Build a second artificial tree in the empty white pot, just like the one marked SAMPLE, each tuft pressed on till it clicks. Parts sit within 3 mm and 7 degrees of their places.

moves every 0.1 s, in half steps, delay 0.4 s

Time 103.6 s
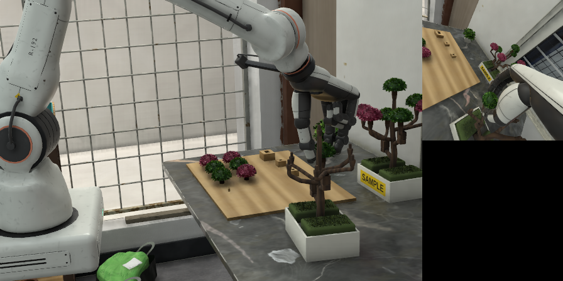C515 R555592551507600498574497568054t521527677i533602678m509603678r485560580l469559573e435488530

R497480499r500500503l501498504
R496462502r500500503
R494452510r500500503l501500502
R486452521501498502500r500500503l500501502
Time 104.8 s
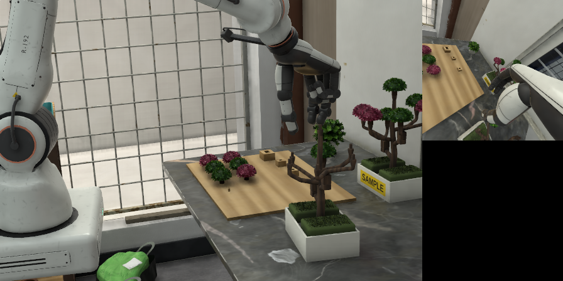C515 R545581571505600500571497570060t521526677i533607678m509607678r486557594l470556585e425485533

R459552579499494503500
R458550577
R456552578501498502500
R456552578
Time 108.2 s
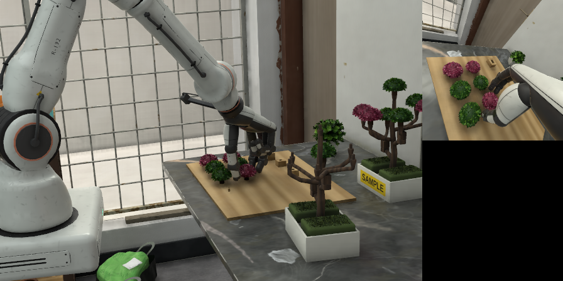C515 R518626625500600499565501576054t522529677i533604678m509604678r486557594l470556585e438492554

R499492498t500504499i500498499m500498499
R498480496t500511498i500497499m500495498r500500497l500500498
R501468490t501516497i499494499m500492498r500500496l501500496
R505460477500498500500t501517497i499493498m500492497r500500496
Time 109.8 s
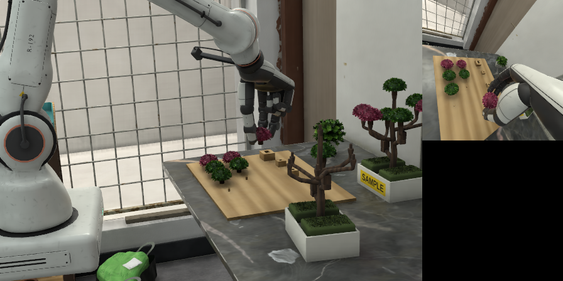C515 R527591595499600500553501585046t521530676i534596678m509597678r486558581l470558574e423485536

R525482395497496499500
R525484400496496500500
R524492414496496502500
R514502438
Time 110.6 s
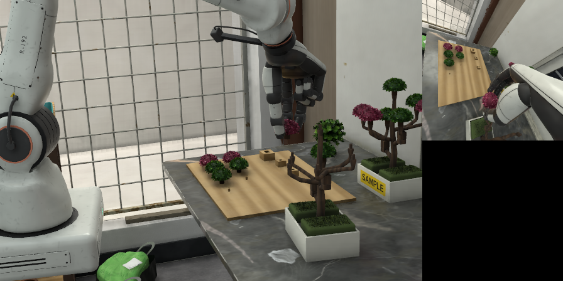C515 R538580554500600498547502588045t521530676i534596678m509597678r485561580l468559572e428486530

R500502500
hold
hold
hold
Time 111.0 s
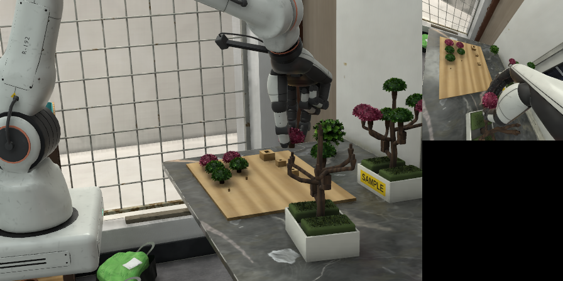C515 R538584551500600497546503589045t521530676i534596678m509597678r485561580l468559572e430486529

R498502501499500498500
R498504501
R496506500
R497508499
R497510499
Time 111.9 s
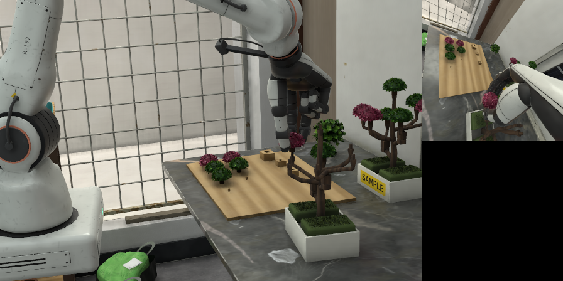C515 R538586551500600497546503589045t521530676i534596678m509597678r485561580l468559572e430486529

hold
R499502498
R499506498
R499508498
R499508498
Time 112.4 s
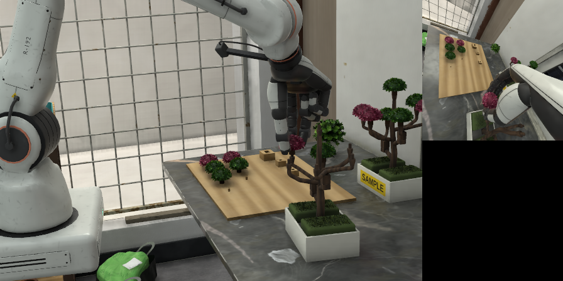C515 R538587551500600497546503589045t521530676i534596678m509597678r485561580l468559572e431486529

R499508498
R499510498
R499508498
hold
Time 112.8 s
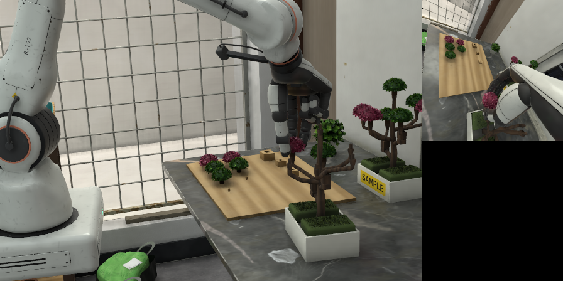C515 R538588551500600497546503589045t522530676i534596678m509597678r485561580l468559572e431486529

R500500496
R501496497
R501492497
R499490498
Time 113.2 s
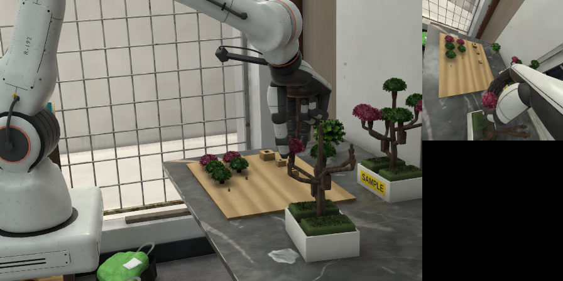C515 R538589552500600497546503589045t522530676i534596678m509597678r485561580l468559572e431486529

R499490498
hold
hold
hold
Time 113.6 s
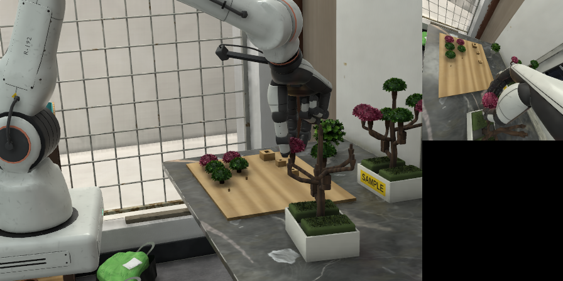C515 R539588551500600496546503589045t522530676i534596678m509597678r485561580l468559572e431486529

R498502501
R498504501
R499504498
R499504498
hold
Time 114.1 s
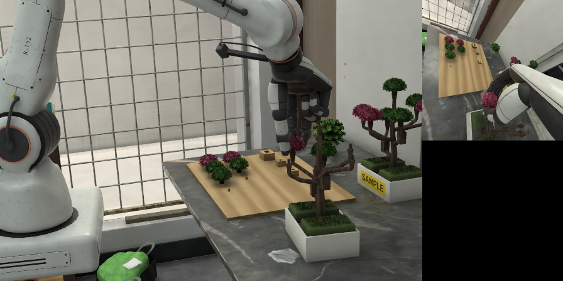C515 R539587551500600497546503589045t522530676i534596678m509597678r485561580l468559572e431486529

R499502498t500512498i499494499m500494499
Rt500504500i500498500m500498500
Rt500499500i500501500m500501500
Rt500499500i500501500
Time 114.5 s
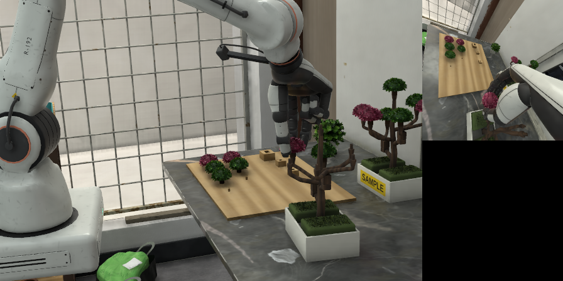C515 R539588551500600497546503589045t522530676i534596678m509597678r485561580l468559572e432486529

R498502496t500498500i500502500m500502500
Rt500498500i500502500m500502500
Rt500495500i500507500m500507500r500499502l500499502
Ri500508500m500507500r501496504l500500504
Rt500499500r500498508l501497507
Rt500502500r500499506l501499504
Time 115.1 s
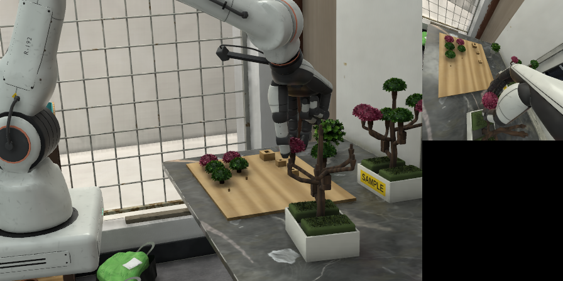C515 R539589551500600496546503589050t522527677i534599678m509600678r485561580l468559572e432487529

R498496501r500500504l502497505
R498480501r500500503l501498504
R499460503r500500503l501499504
R496448509r500500503
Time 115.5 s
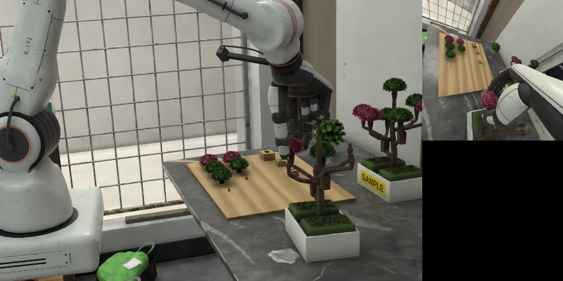C515 R539589551500600497546503589061t522524677i534607678m509607678r486557586l469557578e432487529

R492444523r500500503l500501502
R485454552498500501500r500500503
R479468582
R473486601497500504500
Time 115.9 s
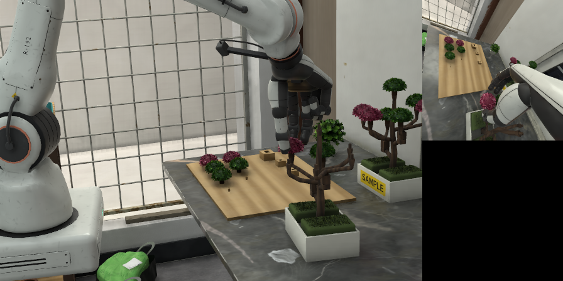C515 R539583552501600497546503589060t522526677i534607678m509607678r486557591l470555583e429486530

R470500605
R471518602500502500500
R472532599
R473540597
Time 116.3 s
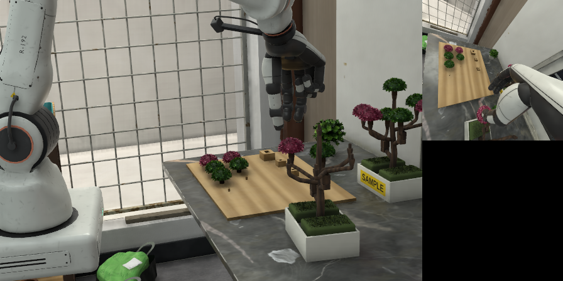C515 R536575565500600495547504588060t522526677i534607678m509607678r486557594l469556585e424485533

R472546595504502500500
R472544590
R471544593505500497500
R469542594505500497500
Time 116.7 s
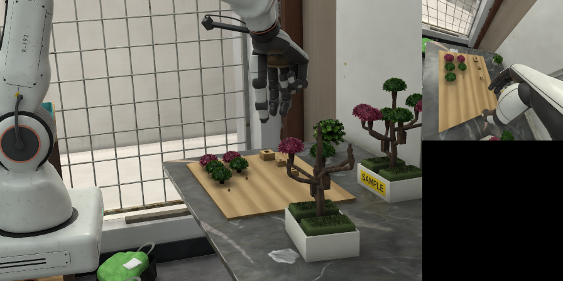C515 R530580588498600494547506588060t522526677i534607678m509607678r486557594l469556585e424485536

R467542591505502497500
R465544592
R464544592506502499500
R465544592
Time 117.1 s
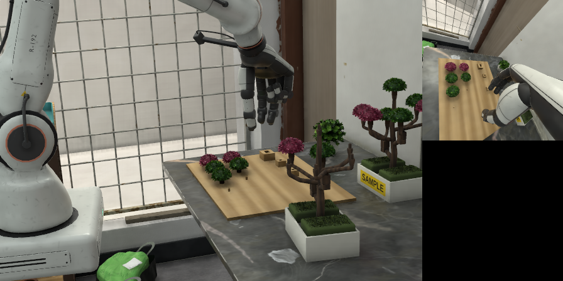C515 R524589608499600495548505588060t522526677i534607678m509607678r486557594l469556585e427486541

R467544591
R469544590505502497500
R471546589
R473542581
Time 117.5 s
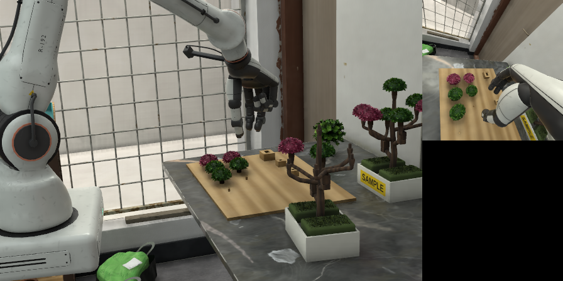C515 R517599629498600497549504587060t522526677i534607678m509607678r486557594l469556585e430488549

R480536563
R487532539
R495528516
R501516502
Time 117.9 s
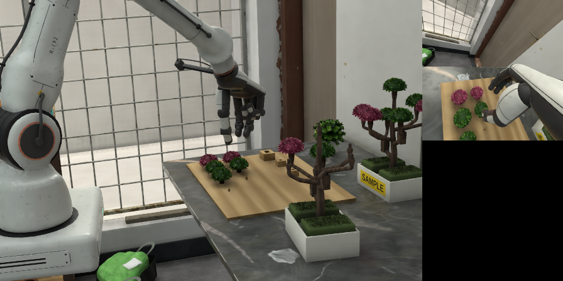C515 R511610650499600498550502587060t522526677i534607678m509607678r486557594l469556585e435492560

hold
hold
hold
R499498498502500499500
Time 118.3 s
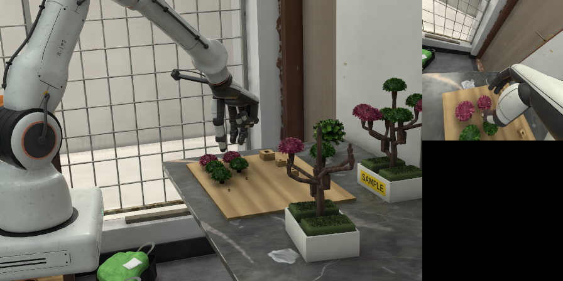C515 R509616657499600498550502587060t522526677i534607678m509607678r486557594l469556585e437495564

R499500498
R499514498
R500530500
R499534498
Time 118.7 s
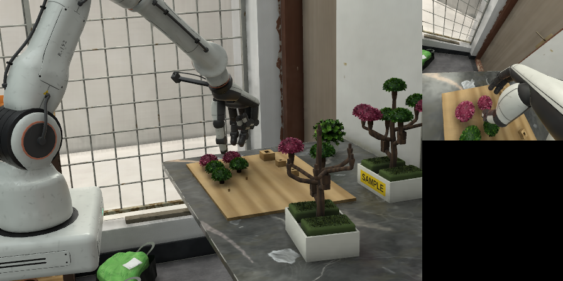C515 R509617657500600499550501587060t522526677i534607678m509607678r486557594l469556585e437495564

R499528498
R501520497
R501514497
R499506498
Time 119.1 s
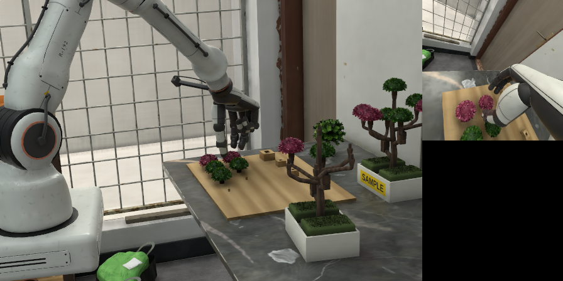C515 R509621657500600499550501587060t522526677i534607678m509607678r486557594l469556585e439497566

R497502499
hold
R499498498
Rt499503500i500497500m500496500
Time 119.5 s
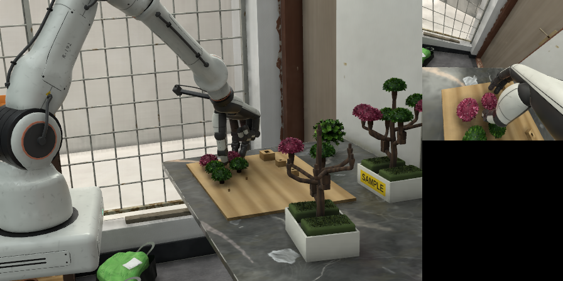C515 R509626657500600499550501587060t522526677i534607678m509607678r486557594l469556585e440498567

Rt499505500i500494500m500494500
Rm500494500
Rt500499500i500494500m500494500
Ri500494500m500494500
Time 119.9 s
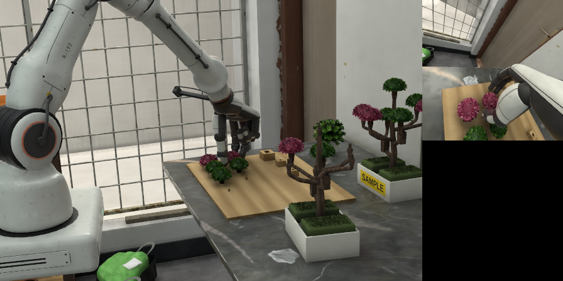C515 R509626657500600500550500587060t522526677i534607678m509607678r486557594l469556585e440498567

Ri500494500m500498500
R499496498i500494500m500500499
R498480496t500504500i499499500m500497499
R498460492500502500500t501510499i499497499m500494499r500500497l501500498
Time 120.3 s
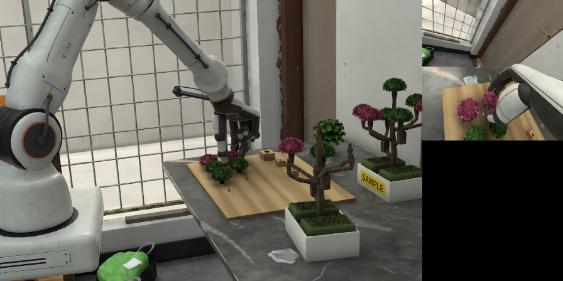C515 R509626657500600500550500587050t521527677i534599678m509599679r486557594l469556585e440498567

R500440479500506500500t501516498i499494498m500492498r500500496l501501496
R506428465500512500500t501517497i499493498m500492497r500500496
R515426444500520500500t501517497i499492498m500491497r500500496l501501496
R520432423499528503500t501517497r500500496l501501497
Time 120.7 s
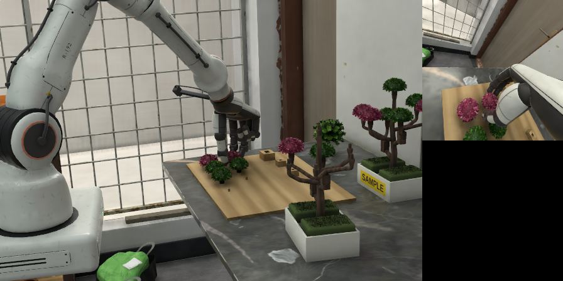C515 R509623657500600500550500586048t521527677i534596679m509597678r486557594l469556585e439497566

R520440412497532504500r500501496l500501497
R520446407496532502500i499492498r500501496l500500497
R517450402496534502500r500501496l500501497
R513452402497534504500
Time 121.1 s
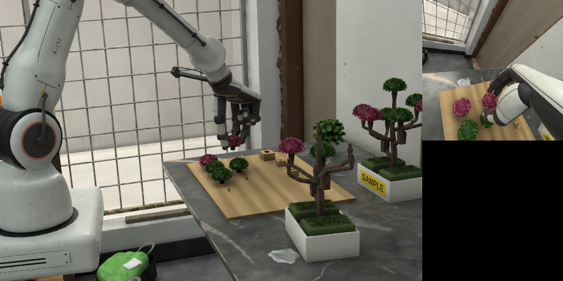C515 R512609648500600501560499580046t521528677i534595678m509596678r486557588l470557579e431490555

R511452399496534502500r499501496l500501497
R510454397496532502500
R506456397496532502500
R503458396496532502500r500502499l500500499
